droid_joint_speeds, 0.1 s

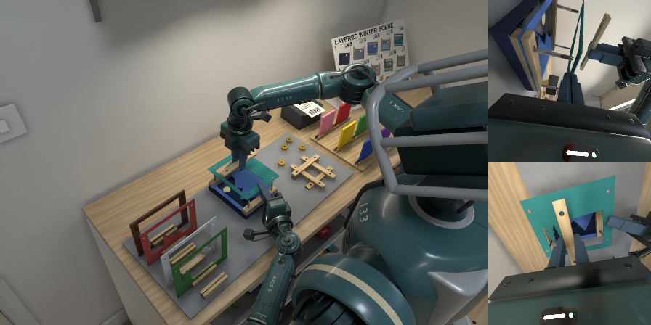R joints 101 16 -104 73 -77 82 -34, 537 -67 949, 0 0 -100, -100 4 0, 17. L joints 20 19 -66 112 -51 -42 -17, 447 -69 902, 87 -50 0, 0 0 100, 1. Torso joints 366. Base. Camera 9 515 1694, 48 -55 -69, -73 -68 3

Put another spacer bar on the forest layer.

[0.00, 0.00, 0.00, 0.00, 0.00, 0.00, 0.00, 0.89, -0.03, -0.01, 0.01, -0.05, -0.07, 0.04, 0.06, 1.00, 0.000, 0.000, 0.000, 0.00]
